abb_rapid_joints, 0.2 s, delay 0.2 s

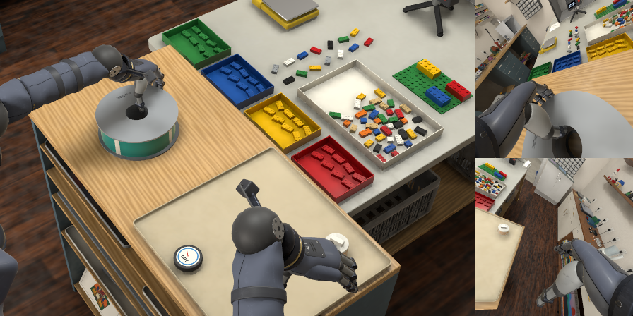R joints 102 13 -74 83 -115 96 -115, 596 5 1167, 0 0 -100, 100 0 0, 96, tips 15 -12 123, 21 106 124, 4 106 125, -13 107 122, -28 104 102. L joints 52 83 -58 58 77 -44 27, 493 763 925, 9 -2 -100, -70 -71 -5, 65, tips 16 -9 125, 20 -89 126, 4 -88 125, -13 -87 121, -27 -87 110. Torso joints 681. Camera 250 -602 2218, 22 63 -74, 95 -30 3
T_ROB_R: MoveAbsJ [102.0,13.4,-74.1,83.0,-115.4,96.0,-115.2], vmax, fine, tool0;
T_ROB_R: g_MoveTo 96.0;
T_ROB_R: Set_thumb [14.9,-11.9,123.1];
T_ROB_R: Set_index [21.1,105.6,124.2];
T_ROB_R: Set_middle [3.9,106.2,125.3];
T_ROB_R: Set_ring [-12.6,106.7,121.6];
T_ROB_R: Set_little [-28.2,104.4,102.2];
T_ROB_L: MoveAbsJ [51.5,82.8,-57.5,58.2,76.5,-44.1,26.9], vmax, fine, tool0;
T_ROB_L: g_MoveTo 65.0;
T_ROB_L: Set_thumb [16.0,-8.6,125.0];
T_ROB_L: Set_index [20.3,-88.8,125.7];
T_ROB_L: Set_middle [4.0,-88.4,125.3];
T_ROB_L: Set_ring [-12.8,-87.5,121.4];
T_ROB_L: Set_little [-27.5,-87.0,109.5];
Set_torso [680.9];

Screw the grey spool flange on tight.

T_ROB_R: MoveAbsJ [102.0,13.6,-74.0,83.3,-115.4,96.0,-115.1], vmax, fine, tool0;
T_ROB_L: MoveAbsJ [51.3,82.9,-56.9,57.6,80.6,-43.5,20.4], vmax, fine, tool0;
T_ROB_L: g_MoveTo 50.2;
T_ROB_L: Set_thumb [15.5,-33.8,121.5];
T_ROB_L: Set_index [21.0,-70.6,124.8];
T_ROB_L: Set_middle [4.3,-83.4,125.0];
T_ROB_L: Set_ring [-12.4,-85.4,121.4];
T_ROB_L: Set_little [-27.5,-86.9,109.6];
